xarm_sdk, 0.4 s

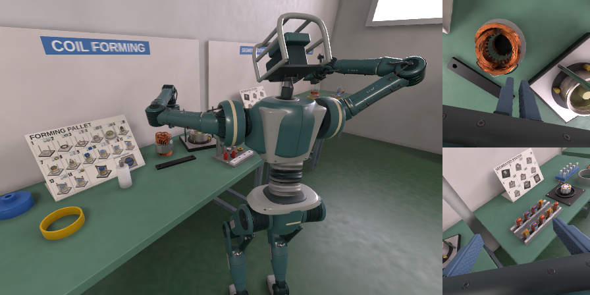R 403 -321 444, 89 0 -47, 1 -100 0, 110. L 511 441 183, 3 1 -100, 71 -70 1, 10. Base. Camera -675 419 599, 88 -21 -43, -23 -97 2
right.set_servo_cartesian([402.6, -320.8, 444.4, 179.9, -62.3, 0.5])
right.set_gripper_position(850)
left.set_servo_cartesian([511.2, 441.4, 182.7, 179.5, -1.6, 45.3])
left.set_gripper_position(80)
base.move(0.0, 0.0, 0.0)

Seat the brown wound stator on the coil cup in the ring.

left.set_servo_cartesian([506.2, 496.6, 172.6, 179.6, -0.1, 45.9])
base.move(0.1, 0.1, 0.0)
